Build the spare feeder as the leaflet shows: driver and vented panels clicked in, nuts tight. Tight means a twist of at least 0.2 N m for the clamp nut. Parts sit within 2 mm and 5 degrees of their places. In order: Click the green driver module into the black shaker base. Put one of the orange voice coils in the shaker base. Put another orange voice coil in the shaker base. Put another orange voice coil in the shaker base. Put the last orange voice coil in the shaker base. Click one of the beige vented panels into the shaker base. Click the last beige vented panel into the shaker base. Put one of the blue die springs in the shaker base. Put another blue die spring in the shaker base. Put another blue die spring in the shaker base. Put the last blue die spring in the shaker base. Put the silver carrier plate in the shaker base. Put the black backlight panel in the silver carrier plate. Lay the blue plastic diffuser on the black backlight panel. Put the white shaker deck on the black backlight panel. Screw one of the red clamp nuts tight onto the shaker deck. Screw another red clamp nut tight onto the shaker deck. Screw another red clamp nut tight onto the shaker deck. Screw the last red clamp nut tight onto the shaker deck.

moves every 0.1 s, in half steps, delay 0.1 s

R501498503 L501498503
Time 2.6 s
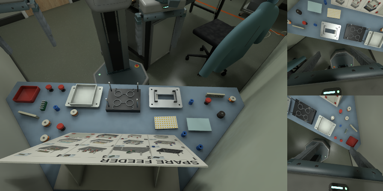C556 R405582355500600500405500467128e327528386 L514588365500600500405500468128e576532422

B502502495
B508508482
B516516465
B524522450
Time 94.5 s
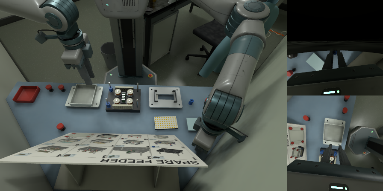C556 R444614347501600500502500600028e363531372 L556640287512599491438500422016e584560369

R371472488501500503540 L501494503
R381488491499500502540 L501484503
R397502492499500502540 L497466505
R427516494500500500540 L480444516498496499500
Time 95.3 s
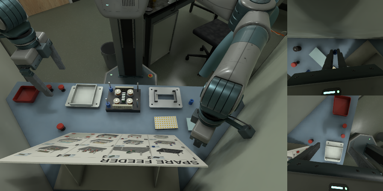C556 R414613344501600500502500600128e341534387 L551630290512599490441499419016e586555370

R501502503 L391444581500460500500
L387452583501460498500
L384456584503460499500
L383458585502458501500
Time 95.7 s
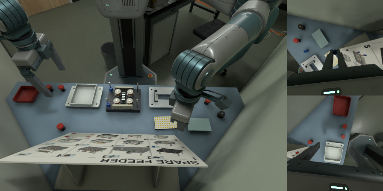C556 R414614344501600500502500600128e341534387 L533620302514599493459499409016e583549369

L383460585502458501500
L382462587502458501500e436474474
L383466585502462501500
L391480581502468501500
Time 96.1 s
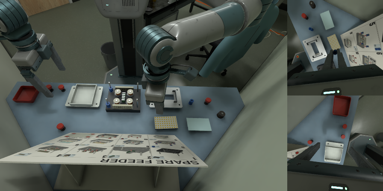C556 R414614344501600500502500600128e341534387 L514614315515599496481499402016e575546365

L402494572502476501500
L428512553
R502498501 L456524533500492500500
L481524518
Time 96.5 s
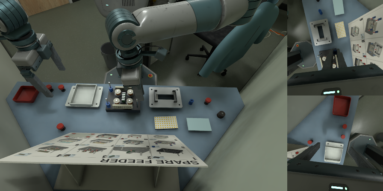C556 R413614344501600500502500600128e341534387 L498612327516599499496500400016e565544362

L494516508
L499508504
hold
hold
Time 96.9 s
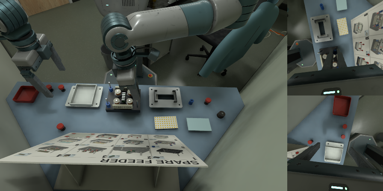C556 R413614344501600500502500600128e341534387 L495616329516599499498500400016e564545361

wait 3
R503498502 L503498502
hold
hold
R503498502 L503502502
L502506501
